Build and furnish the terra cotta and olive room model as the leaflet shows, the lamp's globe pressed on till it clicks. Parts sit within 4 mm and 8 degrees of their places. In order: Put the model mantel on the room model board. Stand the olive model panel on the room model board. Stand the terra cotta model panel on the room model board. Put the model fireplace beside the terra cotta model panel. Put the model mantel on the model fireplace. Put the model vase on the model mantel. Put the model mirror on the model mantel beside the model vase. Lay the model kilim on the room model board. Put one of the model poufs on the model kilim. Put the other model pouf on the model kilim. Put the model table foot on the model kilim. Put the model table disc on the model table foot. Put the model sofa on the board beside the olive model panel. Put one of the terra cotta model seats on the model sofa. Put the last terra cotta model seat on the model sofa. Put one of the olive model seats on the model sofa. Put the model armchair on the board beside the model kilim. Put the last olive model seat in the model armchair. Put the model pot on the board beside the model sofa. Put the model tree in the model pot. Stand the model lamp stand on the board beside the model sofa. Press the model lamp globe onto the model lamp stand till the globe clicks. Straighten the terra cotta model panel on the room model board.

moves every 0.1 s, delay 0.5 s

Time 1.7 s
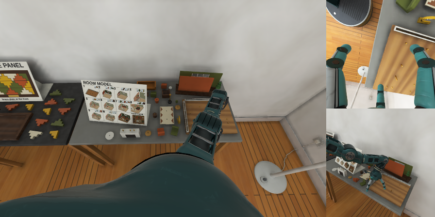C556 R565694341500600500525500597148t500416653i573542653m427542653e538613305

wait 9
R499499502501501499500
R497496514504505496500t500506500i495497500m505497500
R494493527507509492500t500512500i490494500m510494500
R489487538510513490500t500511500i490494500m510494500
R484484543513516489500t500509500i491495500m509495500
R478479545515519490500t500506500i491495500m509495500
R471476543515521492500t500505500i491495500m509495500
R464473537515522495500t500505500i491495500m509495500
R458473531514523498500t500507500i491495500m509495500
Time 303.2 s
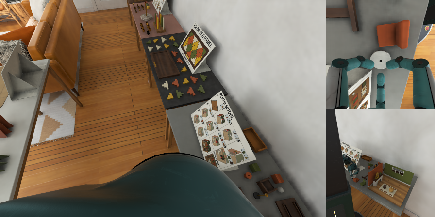C556 R564724274501600501404501527030t500475634i519511634m481511634e496649240

hold
hold
hold
hold
hold
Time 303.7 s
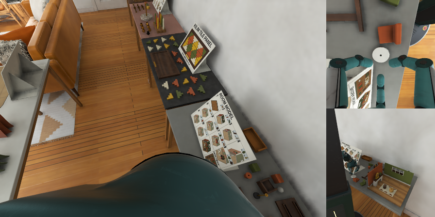C556 R564714274501600501404501527041t500471636i525515636m475514637e494648239

Rt500494504i505503504m495503504
Rt500475510i523513512m477513511
Rt500447509i547527511m451528510
Rt500438500i559534499m445532502
Rt500449490i543525492m457525492
Rt500471489i523513490m477513490
Rt500487492i511507492m487507491
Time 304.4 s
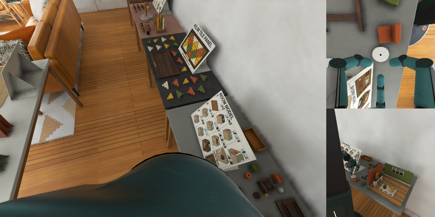C556 R564714274501600501404501527057t500463641i532518642m468518642e494648239

hold
hold
R500490499t500503503i499499501m501499501
R499480499t500509508i493496505m507496505
R499480500500500501500t500513510i489494508m511494508
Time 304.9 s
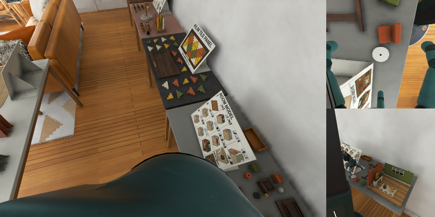C556 R564714274501600501404501527148t500393637i590552640m410552640e494648239

R499488500t500512509i490494507m510494507
R501504501t500510507i492495506m508495506
R501516501t500508506i491495507m509495507
R501514500t500509505i490494506m510494506
R500505500t500509504i489494505m511494505
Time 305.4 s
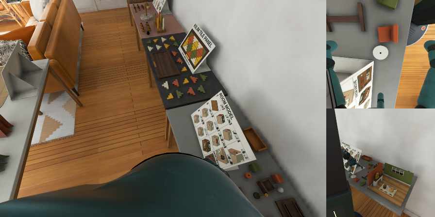C556 R564708274501600501404501527148t500400642i588551642m412551642e494648239

Rt500508502i489493503m512493503
Rt500506501i491495501m509495501
Rt500505500i489494500m510494500
Rt500505500i491495500m509495500
R500501500t500508500i490494500m510494500
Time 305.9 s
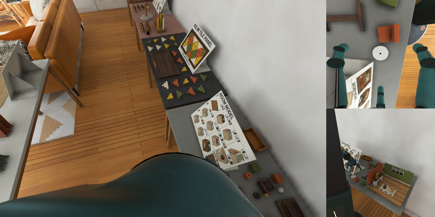C556 R564712274500600501404500527148t500415652i573542652m427542652e494648239

R500503500t500509500i490494500m510494500
R500504500499500501500t500509500i490494500m510494500
R500504500t500508500i490494500m510494500
R499505499t500508500i490494500m510494500
R499506499t500509500i490494500m510494500
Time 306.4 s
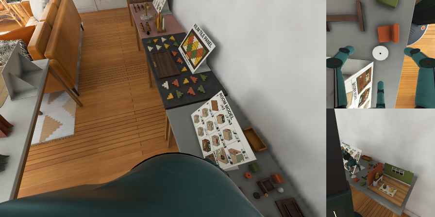C556 R564712274500600501404500527122t500425653i558534653m442534653e494648239

R499506500t500509500i496498500m504498500
R500505501t500510500i496497500m504497500
R500505500t500509500
R500506500t500510500
R500506500t500502499i495497499m505497499
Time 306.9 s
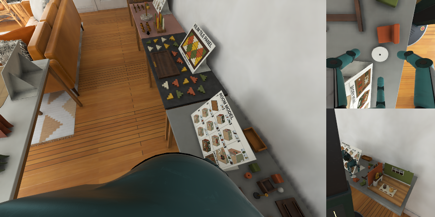C556 R564715274499600500404500527090t500439653i543525653m457525653e495648239

R500506501t500501500i499500500m501500500
R500505500t500502500
R500505500t500504500
R499506500
R499506500
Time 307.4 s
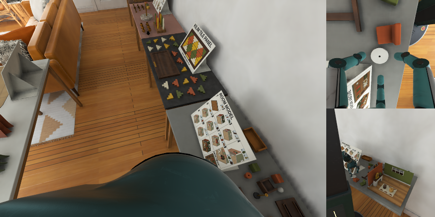C556 R564718274499600500404500527073t500453653i538522653m462522653e495649240

R500505500
R501505500
R501505500
R500505500
R500506500
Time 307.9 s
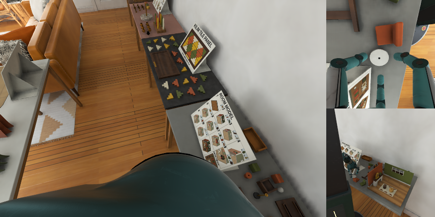C556 R563721274499600500404500527071t500456653i538522653m462522653e495649240

R500506500
R500505500
R499506500
R500506500
R500505500
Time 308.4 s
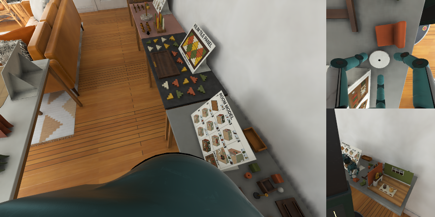C556 R564724274500600500404500527071t500456653i538522653m462522653e496649241

R500505500
R500505500
R500504500
R500500500
hold
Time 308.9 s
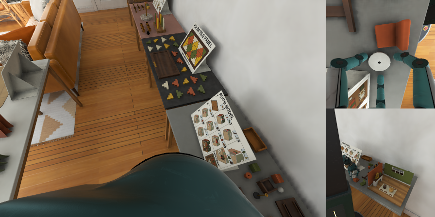C556 R564727274499600500404500527071t500456653i538522653m462522653e497649241

hold
hold
hold
hold
Rt500503500i497498500m503499500
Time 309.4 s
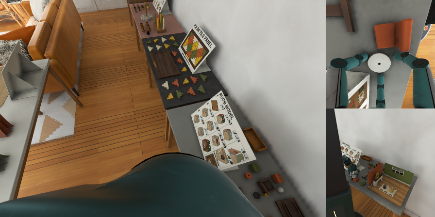C556 R564728274499600500404499527072t500456653i538522653m462522653e497649241

Rt500509500i493496500m507496500
R500501499t500512500i489494500m511494500
Rt500512500i489494500m511494500
Rt500503499i497498499m503498499
Rt500505498i493496498m507496498
Rt500509496i488493495m512493495
Rt500510497i487493496m513492496
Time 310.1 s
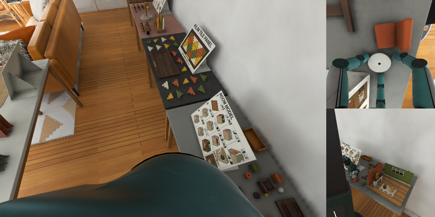C556 R564728274500600500404500527059t500464653i533519653m467519653e497649241

hold
R500501500i488493496
hold
R500502500
hold
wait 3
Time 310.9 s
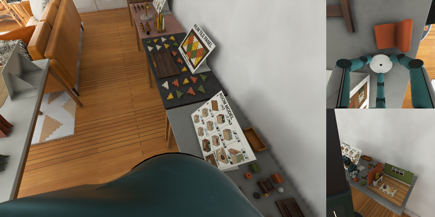C556 R564728274500600500404500527051t500467652i529517652m470517652e497649241

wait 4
R500501500
R500499500
R500497500
R500494500
R500493500
R500494500t500505499i493496498m507496498
R500494500t500505499i495497499m505497498
R500496501t500495503i506504504m494504504
R500502500m493504504
hold
hold
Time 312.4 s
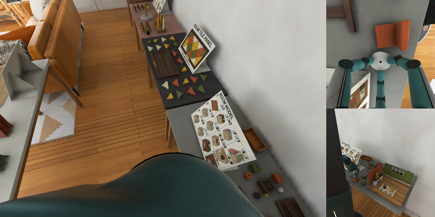C556 R564726274500600500404500527029t500476650i519511649m481511649e496649241

hold
hold
R500492501
R500484501
R500478499
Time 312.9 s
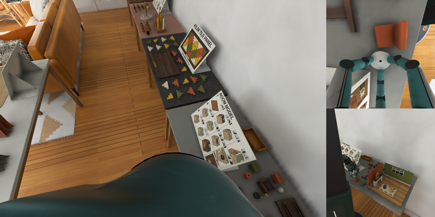C556 R564725274500600500404500527040t500471653i524514652m476514653e496649241

R501476499
R500485499
R500495499
hold
hold
hold
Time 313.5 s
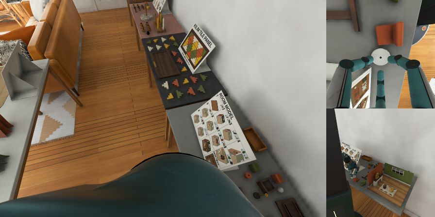C556 R564718274500600500404500527040t500471653i525514652m476514653e495648240

Rt500492502i507504502m493504502
Rt500473505i523513505m477513505
Rt500458503i534519503m464521503
Rt500457498i539522498m465520499
Rt500471495i529517495m474515495
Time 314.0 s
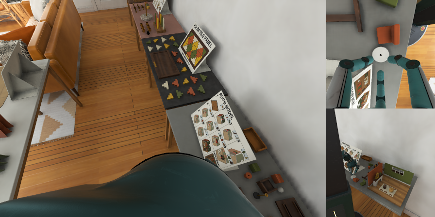C556 R564715274500600500404500527040t500471653i525514652m476514653e494648239

Rt500485496m483510495
Rt500496499
Rt500499500
Rt500498500m499501500
Rt500498499
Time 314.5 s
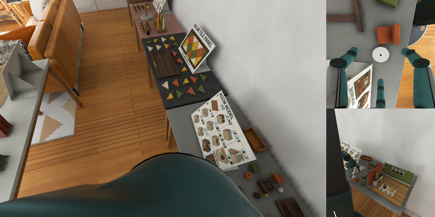C556 R564715274500600500404500527135t500422654i566538655m436537655e495648240

R500499500500501500500t500505499i498499500m503498500
R500492499500505500500t500512500i493496500m508495500
R499484499500509500500t500512500i490494500m510494500
R499484499500511500500t500509500i490494500m510494500
R499489499500512500500t500506500i490495500m510494500
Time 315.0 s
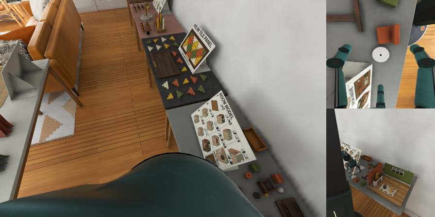C556 R564715274500600500404500527148t500415653i573542652m427542652e495648240

R499502500500512500500t500505500i490494500m510494500
R499514501500510500500t500505500i490494500m510494500
R500521501500506500500t500506500i490494500m510494500
R500523501t500507500i490494500m510494500
R500524500t500508500i490494500m510494500
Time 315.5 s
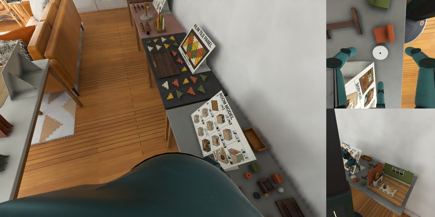C556 R564709273500600500409500542122t500431653i560535653m440534653e495649240

R500522500t500508500i490494499m510494498
R500513500t500508500i490494494m510494494
Rt500508500i496497499m504498499
Rt500509500i496498495m504498496
Rt500511495
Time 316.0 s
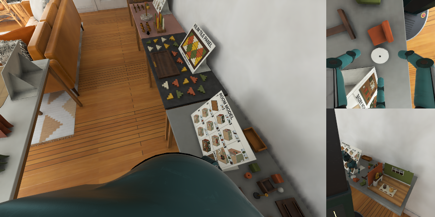C556 R563720273500600500414500551092t500440653i545526653m455526653e498649242

Rt500501499i497498498m503498498
Rt500505500i493496497m507496497
R500503500t500503498i500500499m499500500
R501508499t500507498i497498499m502499499
R501511499499501500500t500501497i503502500m496502500
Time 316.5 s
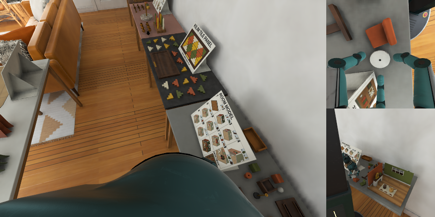C556 R563723273500600500414500551067t500454652i535520647m466520648e498649242

R500511500t500500501i499500500m500500499
R500509500t500503500i496498499m504498498
R500507500t500499500i501500500m499500500
R500506500t500502499i498499500m503499500
R500505501t500504498i496497498m505497498
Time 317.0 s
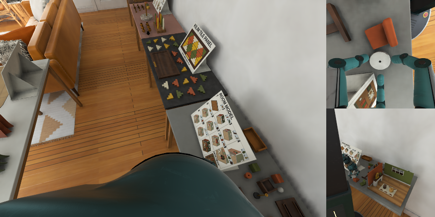C556 R564726273500600500414500551058t500460649i531518646m468518646e499649243

R500506501t500505498i494497498
R499507501t500498498i505503501m496503501
R499508501i507504502m493504502
R499508501i507504503m493504503
Rt500497500i506504502m494504502
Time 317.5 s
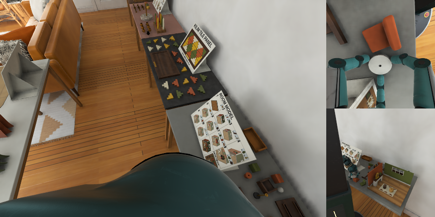C556 R564729273501600499414501551055t500462648i530517645m470517645e501649244

Ri507504503m493504503
R498507501m492504503
Rt500498501i508504503m492505503
Ri508505503
R498508501t500504497i499499494m501499494
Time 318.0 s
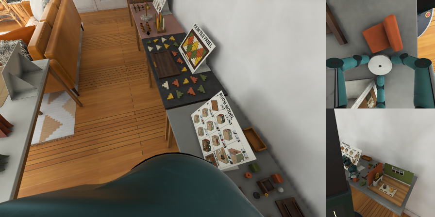C556 R564730274501600499414501551057t500461645i531518645m469518644e501649244

Rt500507493i498499494m502499494
R498508501i496498493m503498493
R498506500t500504498i499500500m502499499
Rt500500504i496498500m504498500
Rt500503504i493496500m507496500
Rt500505502i490495498m509495498
Rt500506500
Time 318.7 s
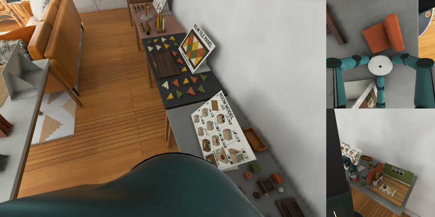C556 R564731274501600499414501551055t500464640i531518640m469518640e501649245

R498505500t500506500
hold
R497503500
R497502500
R498500499
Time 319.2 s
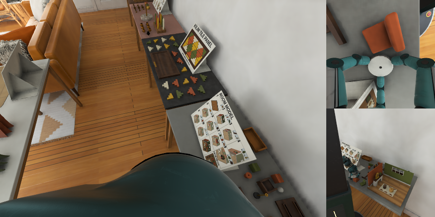C556 R565731274502600499414502551053t500464641i530517640m471517640e501649245

R498498499
R498496499
R499495500t500507497i493496497m505497498
R500494500
R500492500
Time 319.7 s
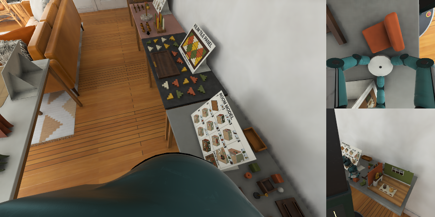C556 R564731273501600499414501551052t500464642i530517640m471517640e501649244

R499493500
hold
R500500500
hold
hold
